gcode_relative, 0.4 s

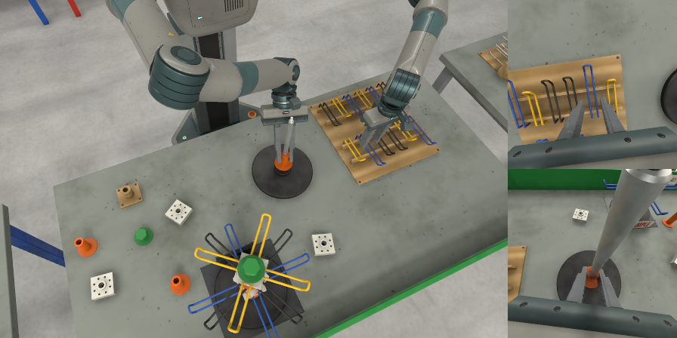R 556 29 87, 52 -16 -84, -27 -96 1, 24. L 593 325 51, 0 0 -100, 0 -100 0, 38. Base. Camera 975 -267 944, -43 20 -88, 40 92 1

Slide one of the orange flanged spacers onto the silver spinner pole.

T1 G91 G1 X0.7 Y-0.1 Z-17.1 A0.0 B0.0 C0.0 S0.1
